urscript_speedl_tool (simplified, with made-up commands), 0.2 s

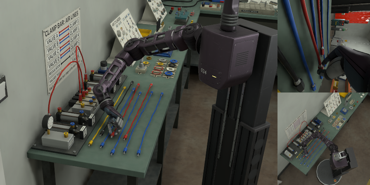R -81 897 1395, -16 67 -73, 98 3 -19, 2, tips 13 29 104, 13 49 105, 6 37 55, -8 34 50, -17 33 45. Base. Camera 924, 1 45 89, 100 -3 0

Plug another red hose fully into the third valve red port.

speedl(in_tool([-0.002, -0.001, 0.000, 0.00, 0.00, 0.00]), a=5)
rq_move(255)
set_thumb([0.000, 0.000, 0.000])
set_index([0.000, 0.000, 0.000])
set_middle([0.000, 0.000, 0.000])
set_ring([0.000, 0.000, 0.000])
set_little([0.000, 0.000, 0.000])
set_base([0.000, 0.000, 0.00])
